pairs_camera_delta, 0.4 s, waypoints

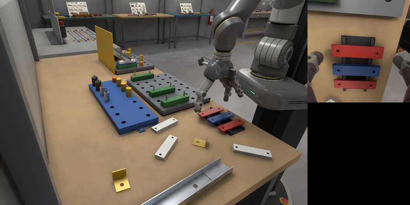R 237 -4 764, -1 87 50, 86 -25 45, 134, tips 0 -80 176, 30 125 157, 0 78 178, -30 124 157. Base. Camera 1282, 3 -87 -48

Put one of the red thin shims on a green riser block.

position x=-2 y=+33 z=+17 rotation rx=-0.4 ry=+0.7 rz=+0.2 grip=+1 thumb thumb_x=+0 thumb_y=+0 thumb_z=+0 index index_x=+0 index_y=+1 index_z=+0 middle middle_x=+0 middle_y=+1 middle_z=+0 ring ring_x=+0 ring_y=+1 ring_z=+0 | base forward=+0 left=+0 turn_left=+0.0
